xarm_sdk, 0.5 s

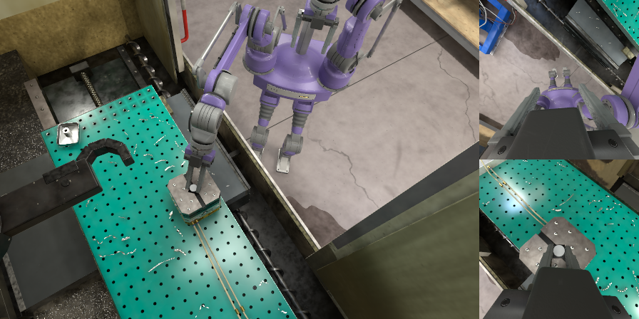R 706 -255 133, 54 -6 -84, -10 -99 0, 23. L 286 -13 375, 0 0 -100, 0 -100 0, 80. Camera 1040 -86 1096, -43 -5 -90, -23 97 6
right.set_servo_cartesian([705.6, -254.6, 133.2, 179.9, -33.1, -5.9])
right.set_gripper_position(241)
left.set_servo_cartesian([286.2, -13.4, 375.0, 180.0, 0.0, 0.0])
left.set_gripper_position(850)

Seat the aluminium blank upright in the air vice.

right.set_servo_cartesian([705.6, -254.6, 131.4, 179.9, -33.1, -5.9])
right.set_gripper_position(399)
